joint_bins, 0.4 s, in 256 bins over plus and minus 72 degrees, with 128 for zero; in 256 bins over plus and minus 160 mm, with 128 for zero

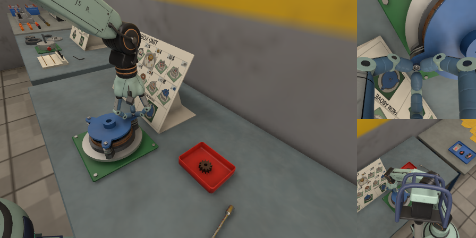R joints -31 14 106 -7 52 -111, 378 229 86, 0 0 -100, -82 57 0, 13, tips 0 -14 132, 13 7 132, -13 8 132. Torso joints 198. Base. Camera 350 -281 465, 28 73 -62, 94 -33 3

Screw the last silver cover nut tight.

128 128 128 128 128 143 4 128 132 128 123 125 128 133 125 128 128 128 128 128
